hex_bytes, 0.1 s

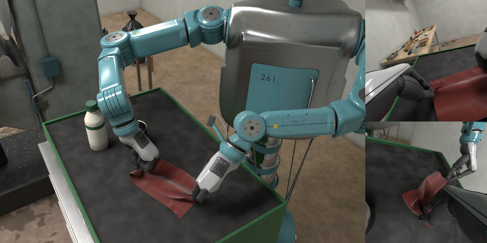R -116 664 658, -23 96 13, 84 26 -48, 0, tips 14 37 125, 17 51 126, 6 45 63. L 37 649 546, -31 94 15, 45 0 89, 0, tips 17 -39 126, 19 -52 126, 7 -45 63. Camera 687, 0 61 80, 100 0 0

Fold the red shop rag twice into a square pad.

8007FC803800800800FEB8008008008008008008008008008047F781B800800800FFF800800800800800800800800800
